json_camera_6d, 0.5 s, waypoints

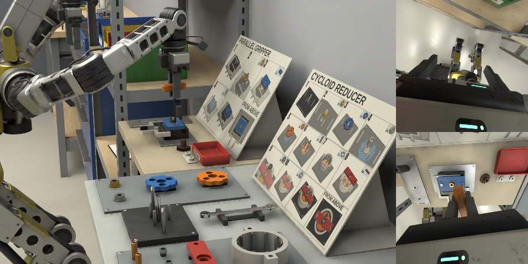R -66 -110 1871, 1 96 29, 42 26 -87, 17. L -418 -299 2214, 1 96 29, 38 27 -88, 110. Base. Camera 584, -1 -96 -29
{"right": {"position": [-0.066, -0.110, 1.871], "rotation": [0.906, -0.130, 0.402, 0.423, 0.261, -0.868], "gripper": 0.017}, "left": {"position": [-0.418, -0.299, 2.214], "rotation": [0.925, -0.120, 0.362, 0.381, 0.268, -0.885], "gripper": 0.110}, "base": [0.000, 0.000, 0.000]}

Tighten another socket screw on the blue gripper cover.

{"right": {"position": [-0.066, -0.109, 1.871], "rotation": [0.906, -0.128, 0.403, 0.423, 0.260, -0.868], "gripper": 0.000}, "left": {"position": [-0.418, -0.299, 2.214], "rotation": [0.925, -0.120, 0.362, 0.381, 0.268, -0.885], "gripper": 0.110}, "base": [0.000, 0.000, 0.000]}
